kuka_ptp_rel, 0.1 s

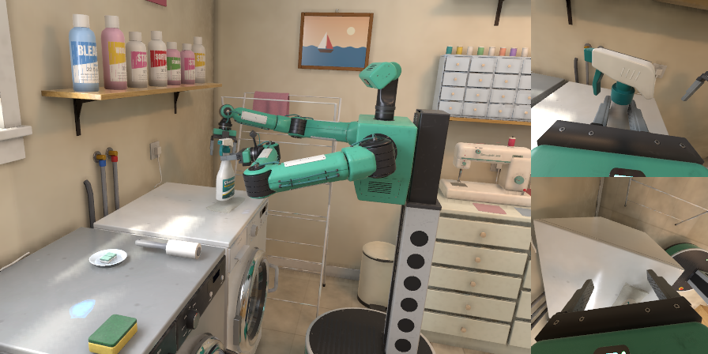R joints 87 25 -71 52 -95 96 88, 791 -231 178, 3 17 -99, -88 -46 -11, 99. L joints 76 18 -85 106 -3 -92 85, 699 5 218, 98 8 -17, 8 -100 -2, 31. Torso joints 616. Camera 149 1584 603, 22 -94 -27, -97 -24 4

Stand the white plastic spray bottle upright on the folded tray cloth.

L: PTP_REL {A1 -0.60, A2 -0.05, A3 -0.31, A4 -0.32, A5 -0.68, A6 0.29, A7 0.35}
L: GRIP(0.0)
